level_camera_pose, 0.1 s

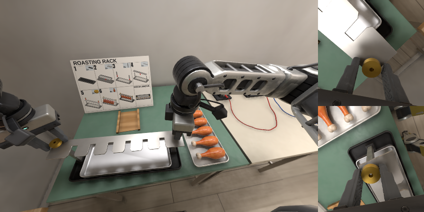R 62 318 187, 0 100 0, -11 0 -99, 28. L -324 317 149, 0 100 0, -79 0 -61, 37. Base. Head -4 46. Camera 501, 0 72 70, 100 0 0
R515579297500600500489500401028 L419579287500600500421500439037 B500500500 E500500

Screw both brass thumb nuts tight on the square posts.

R515579297500600500489500401019 L419579287501600500461500408037 E500499
